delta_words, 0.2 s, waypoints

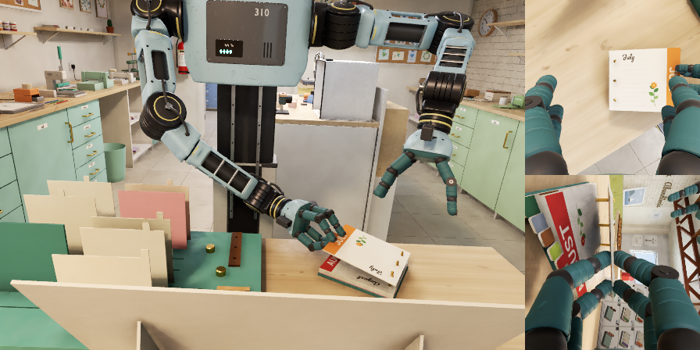R 172 379 686, 74 12 -67, 9 -99 -7, 0, tips 19 -6 130, 19 7 131, -19 7 130, -19 -6 131. L 306 261 636, -23 91 -36, -84 0 54, 112, tips 18 66 131, 19 -66 131, -19 -66 131, -19 66 131. Base. Camera 441, 1 33 94, 100 -4 0

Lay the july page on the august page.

R right 0 open 13t500491501i500508499m500508500r500491500 L right 0 tipaway 0t500500500i500500500m500500500r500500500 B500501500
